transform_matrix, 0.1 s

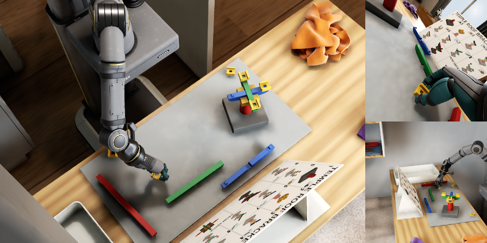R 517 -171 890, 0 0 -100, 88 47 0, 22, tips 13 22 106, 19 57 107, 4 57 108. Camera 1000 -398 2268, -37 26 -89, 62 78 -3
matrix: -0.475 0.880 -0.001 0.517 0.880 0.475 0.000 -0.171 0.001 -0.001 -1.000 0.890; gripper: 0.022; thumb: 0.013 0.022 0.106; index: 0.019 0.057 0.107; middle: 0.004 0.057 0.108

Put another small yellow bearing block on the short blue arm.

matrix: -0.339 0.941 -0.001 0.514 0.941 0.339 0.000 -0.115 0.000 -0.001 -1.000 0.925; gripper: 0.008; thumb: 0.014 0.047 0.099; index: 0.018 0.046 0.104; middle: 0.004 0.048 0.104
